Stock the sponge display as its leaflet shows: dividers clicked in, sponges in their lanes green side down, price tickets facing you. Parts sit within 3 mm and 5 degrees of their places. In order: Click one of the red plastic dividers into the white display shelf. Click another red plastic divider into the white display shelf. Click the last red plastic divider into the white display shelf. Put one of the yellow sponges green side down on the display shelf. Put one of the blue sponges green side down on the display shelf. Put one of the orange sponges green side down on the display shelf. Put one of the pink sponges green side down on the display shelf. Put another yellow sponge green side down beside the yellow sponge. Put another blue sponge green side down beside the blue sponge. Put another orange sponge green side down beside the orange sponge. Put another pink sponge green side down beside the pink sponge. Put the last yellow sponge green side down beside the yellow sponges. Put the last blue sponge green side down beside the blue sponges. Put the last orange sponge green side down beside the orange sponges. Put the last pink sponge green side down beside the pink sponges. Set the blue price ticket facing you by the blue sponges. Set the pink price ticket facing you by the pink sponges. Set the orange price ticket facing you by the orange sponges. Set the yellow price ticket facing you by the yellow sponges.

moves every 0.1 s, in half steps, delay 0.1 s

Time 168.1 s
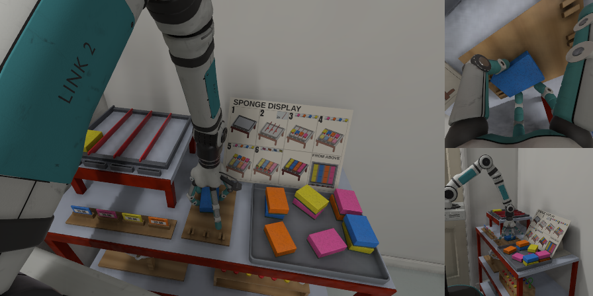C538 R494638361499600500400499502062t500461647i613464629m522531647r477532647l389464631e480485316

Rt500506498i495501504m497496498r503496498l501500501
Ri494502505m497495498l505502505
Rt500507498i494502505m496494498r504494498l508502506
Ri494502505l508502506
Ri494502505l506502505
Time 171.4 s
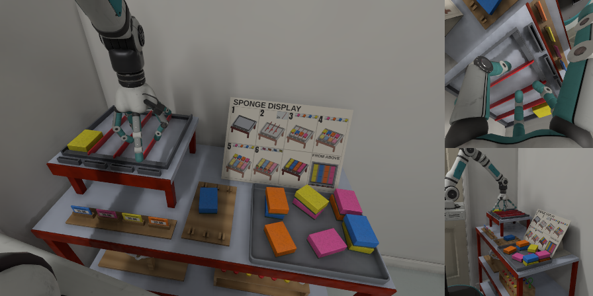C538 R446588373500600499401500510055t500465647i612464629m521529646r479529646l388463629e455464292

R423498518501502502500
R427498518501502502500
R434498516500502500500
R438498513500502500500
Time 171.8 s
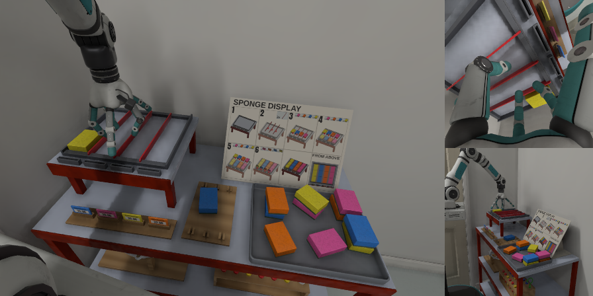C538 R428588378500600499401500512055t500465647i612464629m521529646r479529646l388463629e448467297

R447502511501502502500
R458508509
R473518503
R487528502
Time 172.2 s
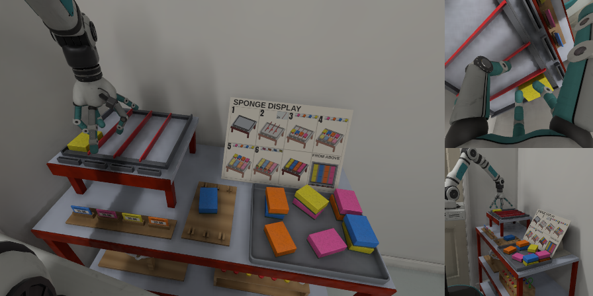C538 R419590381500600500401500513055t500465647i612464629m521529646r479529646l388463629e444469300

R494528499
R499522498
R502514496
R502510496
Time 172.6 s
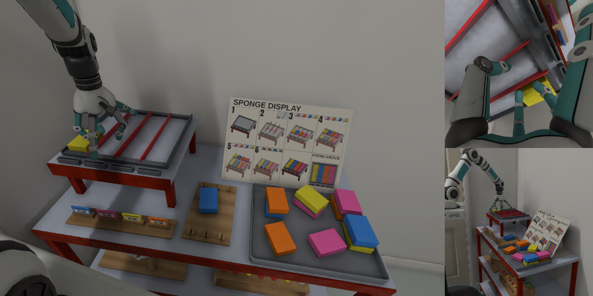C538 R417596381500600500401500513055t500465647i612464629m521529646r479529646l388463629e443472303

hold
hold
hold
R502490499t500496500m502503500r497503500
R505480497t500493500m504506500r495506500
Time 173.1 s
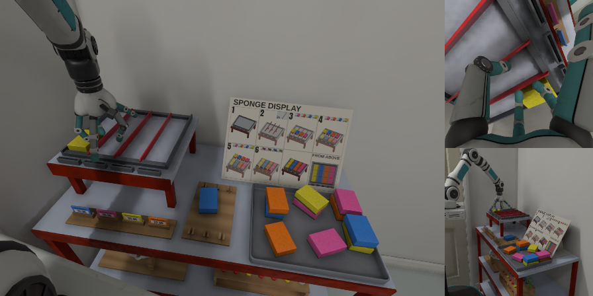C538 R417597381500600500401500513055t500464647i612464629m521529646r479529646l388463629e442472303

R516474494t500490500m506508500r494508500
R529474490t500492500m505507500r495507500
R548482485500498500500
R566494480500496500500
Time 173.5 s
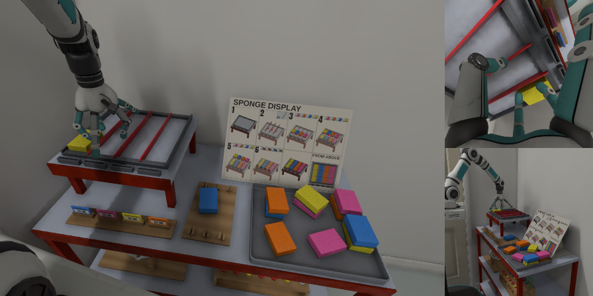C538 R420593380500600500401500513073t500455647i612464629m526536646r474536646l388463629e444470301

R580500475500494500500
R587500472500494500500
R592498472500494500500
R593498473
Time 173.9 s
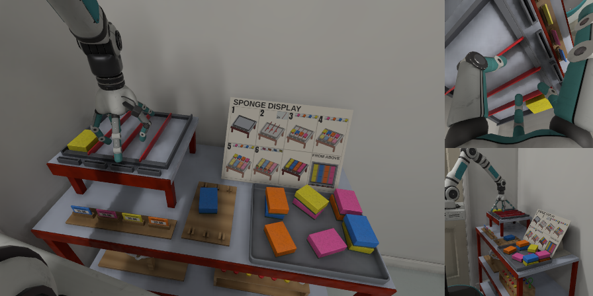C538 R439592375499600500400499509077t500453647i612464629m528538646r472538646l388463629e453465295

R593498473499496498500
R593498473501494497500
R593500473501494497500
R590500473500494500500
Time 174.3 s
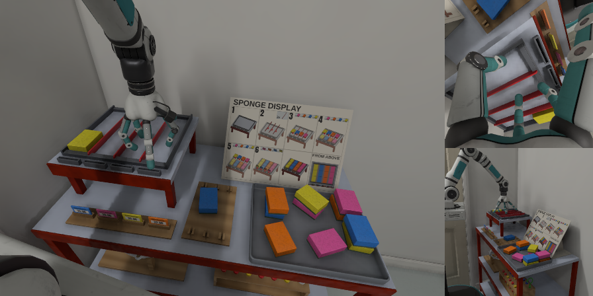C538 R459592370500600500400500505077t500453647i612464629m528538646r472538646l388463629e460463292

R590500473500494500500
R593500473499494498500
R593504473499496498500
R587512475500496500500
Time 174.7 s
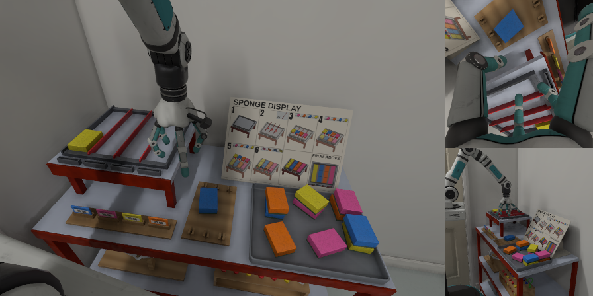C538 R478593365499600500400499500077t500453647i612464629m528538646r472538646l388463629e467462289

R575536479502496499500
R558560482501496497500
R533578488
R514584493
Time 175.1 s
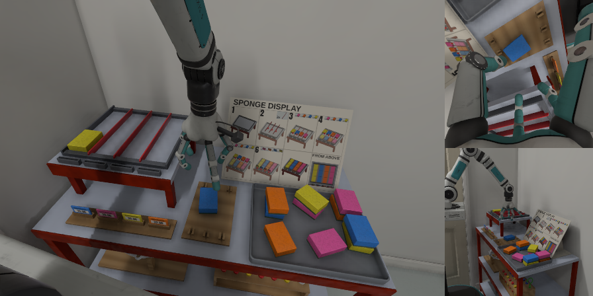C538 R493603361499600500400499497077t500453647i613464629m528538646r472538646l388463629e473467296

R504582495
R501574497
R499568498
R501562497
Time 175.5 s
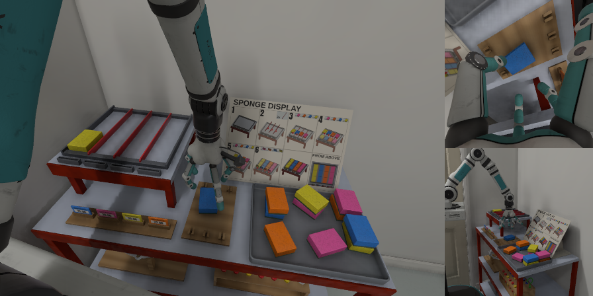C538 R493620361500600500400500497077t500453647i613464629m528538646r472538646l388463629e476475306

R502556496
R502550496
R501542497
R499536498
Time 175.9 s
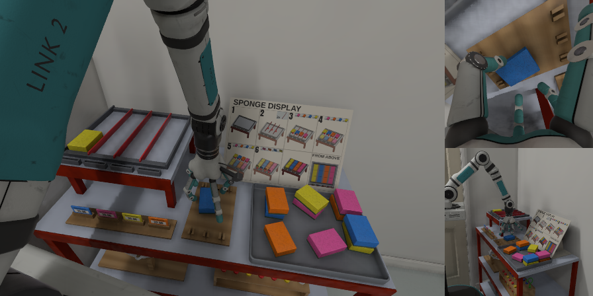C538 R494632360500600499400500497077t500453647i613464629m528538646r472538646l388463629e479481313

R499530498
R501524497
R502516499
R502510499
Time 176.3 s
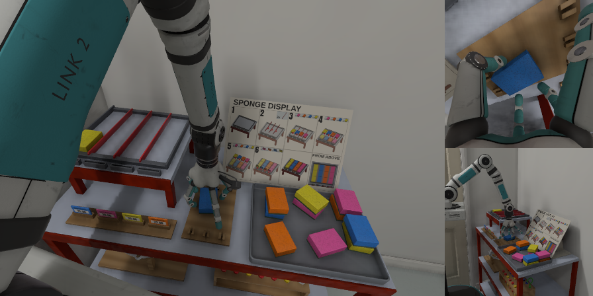C538 R493639360500600500400500497077t500453647i613464629m528538646r472538646l388463629e480485316

hold
hold
Rt500502500m499499500r501499500
Rt500505500m497496500r503496500
Rt500509500m495493500r505493500
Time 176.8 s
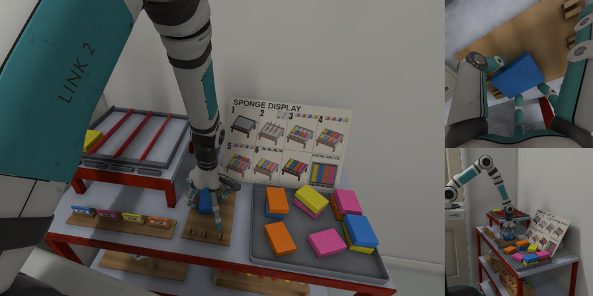C538 R493640360500600500400500497076t500454647i613464629m527538646r473537646l388463629e480486317

Rt500505500m494492500r506492500
Rt500505500m497496500r503496500
Rt500501500m499499500r500501500
Rt500505498i499500501m499499499r501499499l501501501
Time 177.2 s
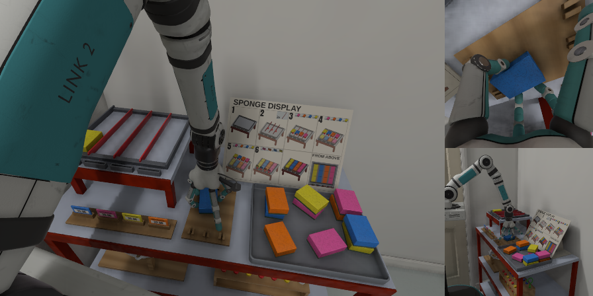C538 R493640360500600500400500497063t500460647i613464629m523532647r477532647l388463629e480486317

Rt500508497i495501504m497496498r503496498l505502505
Ri494502505l506502505
Ri494502505m497495499r503495499l506502505
Rt500505499i494502505l506502505
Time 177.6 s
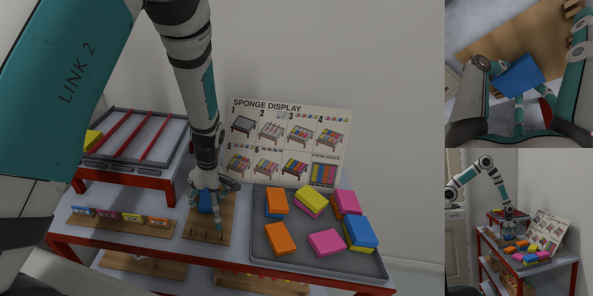C538 R493640360500600500400500497060t500463646i607465634m522531646r477531646l393465634e480486317

Ri494502505l506502505
Rt500505499i494502504r503496499l506502504
Rt500506499i494502504m497496499r503496499l506502504
Ri493502504m497496499l506502504
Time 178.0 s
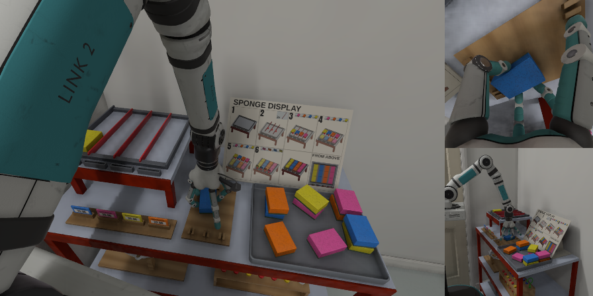C538 R493640360500600500400500497057t500464646i600468639m522530646r478530646l400468639e480486317

Ri493502504m497495499r503496499l507502504
Ri493502504r503495499
R502494499t500505499i494502503
R502490499t500506499i495502503r503496499l504501502
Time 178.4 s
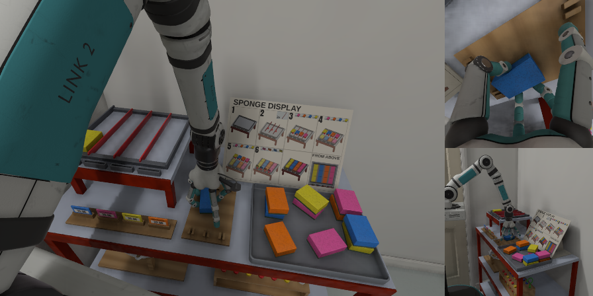C538 R493639361500600500400500497055t500465646i593470643m521529646r479529646l406469643e480486316

R501486497
R501482497t500505498i499500501
R501478497t500503499i503499498m498498500r501498500l498500499
R501476497t500501500i507498496m499499500r501499500l494498497
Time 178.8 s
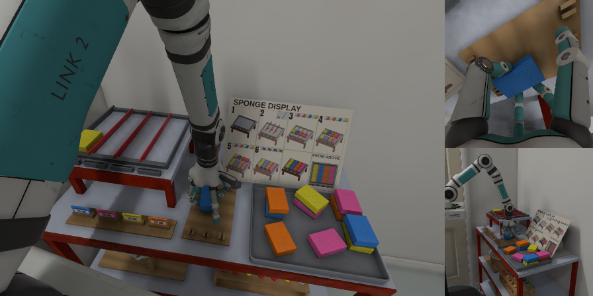C538 R493636361500600500400500498053t500466646i590471645m521528646r479529646l409470644e479484315

R501476497i509497495l491497495
R502478499t500500499i510497494r500499500l491497494
R502480499i509497495m500499500l492497494
R501484497t500500499i507497495r501500500l493498495
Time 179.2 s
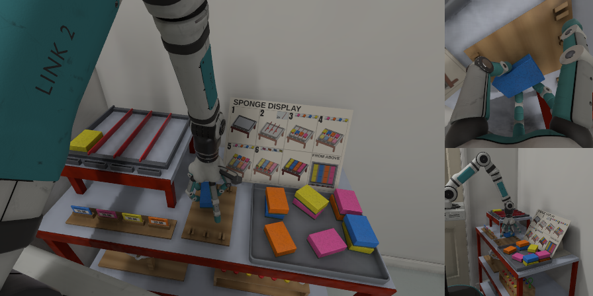C538 R493631360500600500400500498054t500465646i602467638m521529647r479529646l399467639e478480312

R501488497i505498496l494498496
Ri505498496r501500500l495499497
Rt500501500m499499499r500499499l498499498
hold
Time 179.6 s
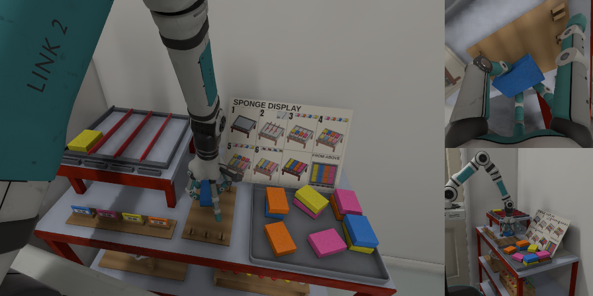C538 R493630360500600500400500497054t500465646i605466636m521529647r480529647l392465634e478479311

Ri503499497l500500499
Rt500503500i501500499r501499500l502501501
Rt500504499i499500500m498498499r502498499l504502503
R502498499i499500501r502497499
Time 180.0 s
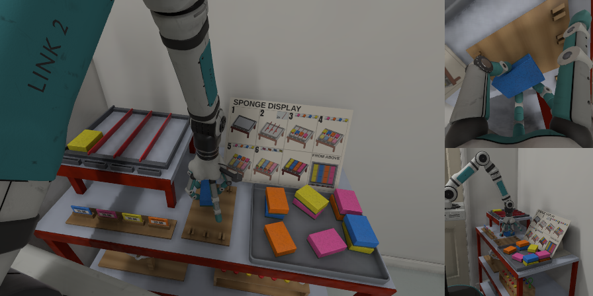C538 R493630360500600500400500497053t500466646i605466636m521528646r480529646l395466635e478479311

R502492499l503501503
R502486499t500501500m499498500r500498500l503501502
R501478497i503500498m500499500r500499500l501500501
R501472497500502500500i503499498l499499499
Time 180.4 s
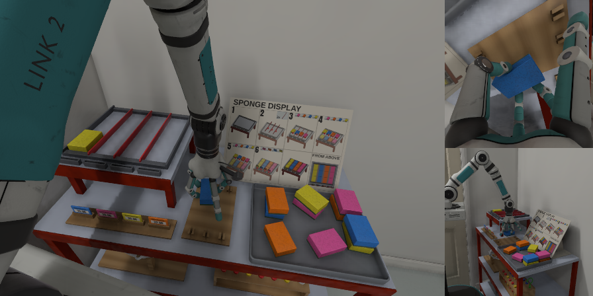C538 R494628360500600500400500498053t500466646i605466636m520528646r479528646l398467638e478479310

R501464497t500501500i503499497l497499498
R501458497500504500500i503499497l496499497
R499448498l496499497
R499440498500504500500i501500499m501500500r500500501l496499497
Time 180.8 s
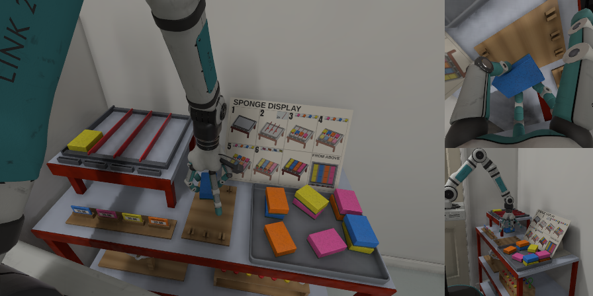C538 R493619360500600500400500500054t500465647i608465633m521528646r479528646l395466635e476473304

R502432499t500500499
R502428499498504501500i501500500l497499498
R502426499498506501500
R499428498t500501500i501500499l499499499
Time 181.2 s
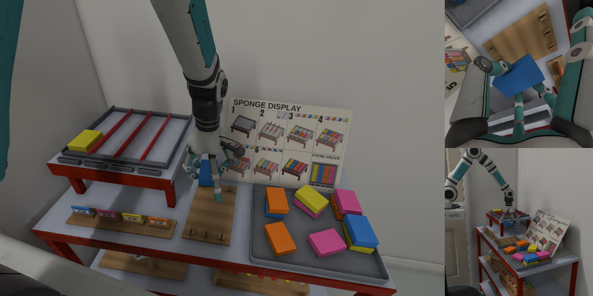C538 R493606361500600500400500503055t500465646i609465632m521529646r479529647l391465633e473468297

R487430502501504502500l499499499
R472436505501504502500m499500500r500499499
R453450510500504500500i499500500l500500499
R442468515500504500500l500501500
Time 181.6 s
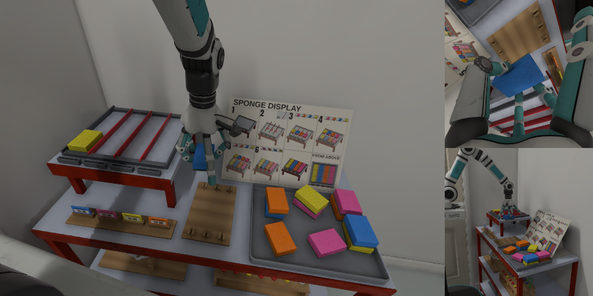C538 R489592361500600500400500506054t500465646i609465632m521529646r479529647l389464631e470462288

R435484518i500499500
R433492519500502500500l500500501
R430496518
R430498518498502501500i501500500r500501500l501500501
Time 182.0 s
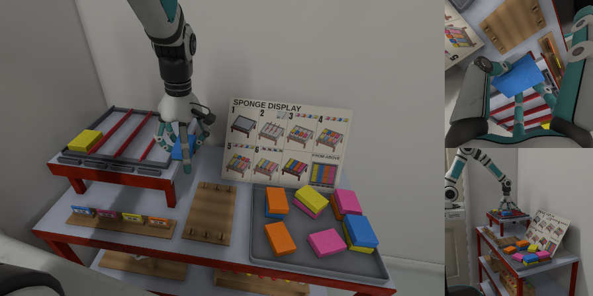C538 R475589366501600500400501508054t500465646i609464632m521529646r479529646l389464631e465461287

R431498515l499500499
R432498514501502502500
R432498514r500499500
R432496517501502502500i501500499r500499500l498499498
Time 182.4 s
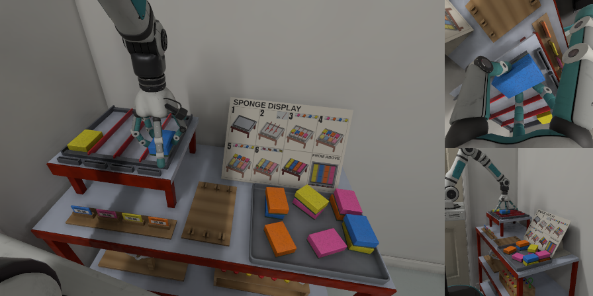C538 R458589370500600500400500509055t500465646i610464632m521529646r479529646l391465633e458463290

R430496518
R432498517501502502500
R432500517i499500500
R432500517501502502500i499500500
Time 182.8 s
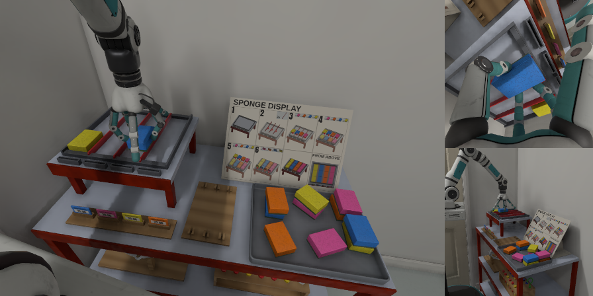C538 R442589375500600500401500511054t500465646i611464631m521529646r479529646l391464633e453464294

R431500515
R432498514500502500500
R436498512i501500500
R438498513501502502500
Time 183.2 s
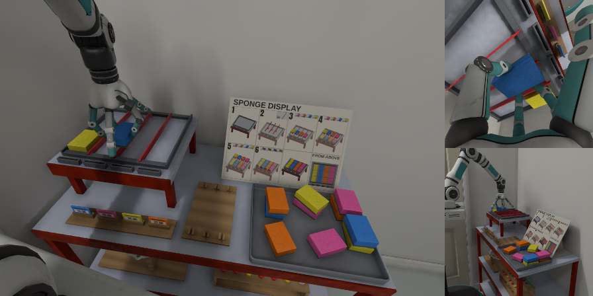C538 R429589378501600500401501512054t500465646i610464631m521529646r479529646l391464633e449466297

R447504511501502502500
R458512509
R475522505
R488528503
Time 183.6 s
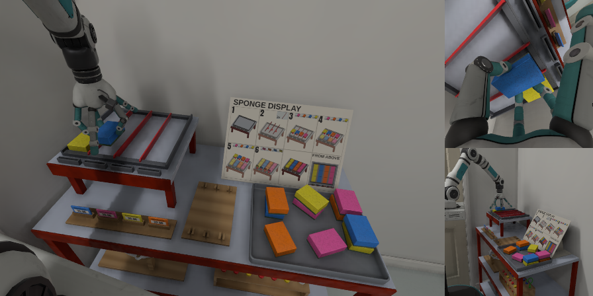C538 R418592381500600500401500513054t500465646i611464631m521529646r479529646l391464632e443470301

R497528499
R501522497
R502514496
R501510497
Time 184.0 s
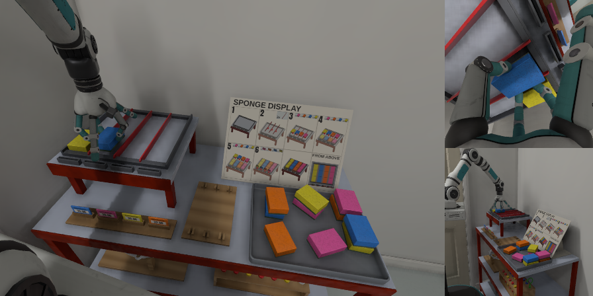C538 R417597381500600500401500513054t500465646i611464631m521529646r479529646l391464632e442472303

R501504497
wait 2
R502498496
R502500496
R502502496
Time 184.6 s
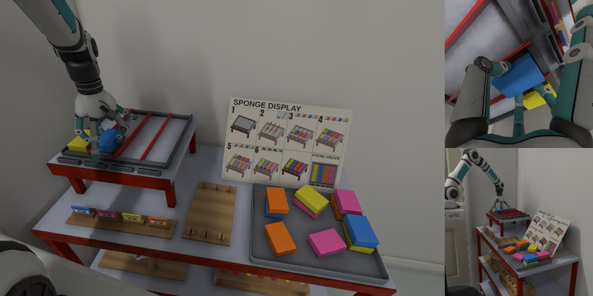C538 R417598381500600500401500513054t500465646i611464631m521529646r479529646l391464633e442473304

R502504496
R502504499
R502504499
hold
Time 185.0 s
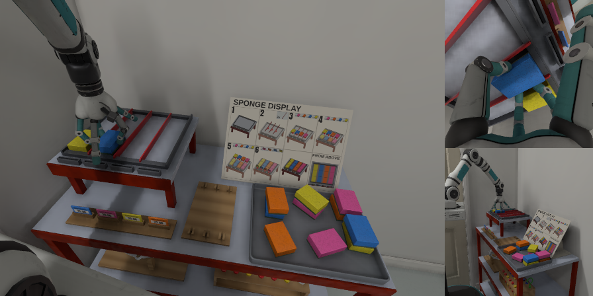C538 R417599381500600500401500513054t500465646i611464631m521529646r479529646l391464632e442473305

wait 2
Rl499500499
Rl499500500
Rt500499500m500501500r500501500
Rm501501500r499501500l499500499
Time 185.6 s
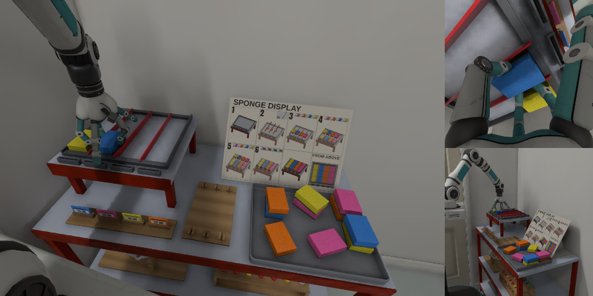C538 R417600381500600500401500513055t500465646i611464631m520529646r479529646l391465633e442473305

Rt500498500m501502500r499502500l500499500
R501498497500502500500t500497500m502502500r498502500
Rt500493500i501500499m504505500r496505500l498499499
Ri502499498l498500498
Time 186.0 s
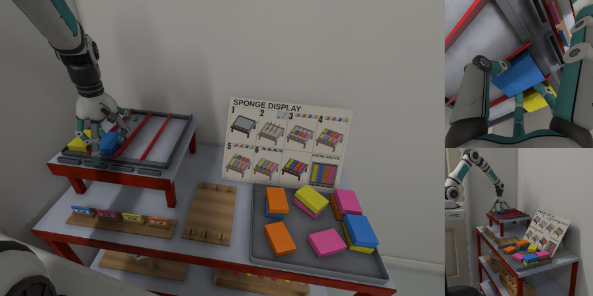C538 R417600381500600500401500514060t500462646i611464631m522531646r478531646l391464632e442473305

Rl497500497
Rt500498500
Rl496499496
Rm501500500l496499496
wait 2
R502488496
R503478498
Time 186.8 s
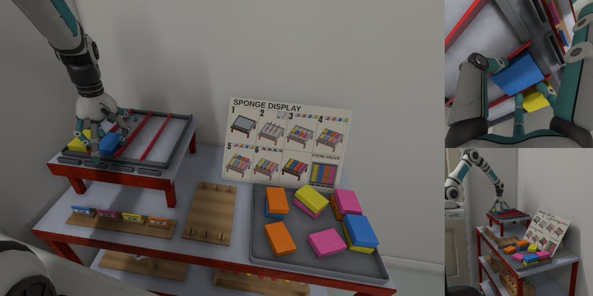C538 R417600381500600500401500514070t500457646i612463629m525535646r475535646l391465632e442473304

R509468496
R520464494t500498500m501502500r499502500
R543474488500498500500t500496500m502503500r498503500
R565486485
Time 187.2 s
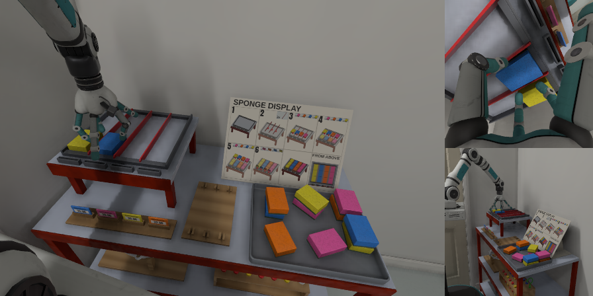C538 R420593380500600500401500514072t500456647i612463629m526536646r474536646l391465632e445470301

R581494484500498500500t500498500
R587496482
R593500481500498500500
R595500480
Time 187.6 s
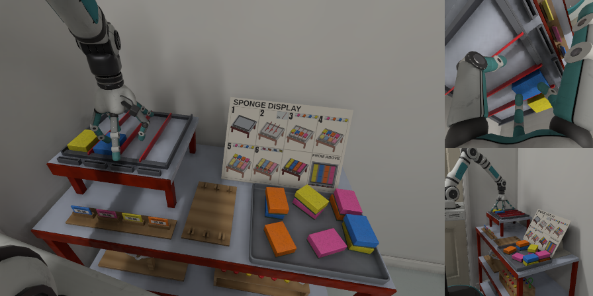C538 R435592378500600500401500512077t500453647i612463629m527538647r473538646l391465632e450467298

R594498482500498500500
R594498482
R594500482501498497500
R594500482501498497500
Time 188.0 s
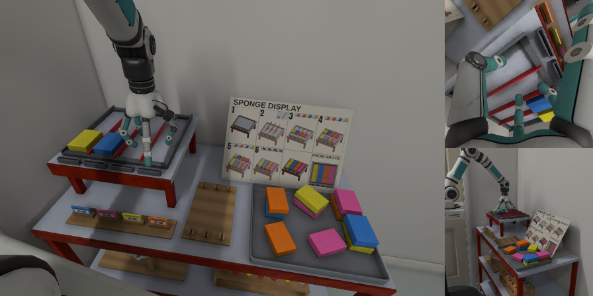C538 R455593374499600500401499511077t500453647i612463629m527538647r473538646l391465632e458465295

R591500482499498498500
R591502482500498500500
R593506481500498500500
R593510481
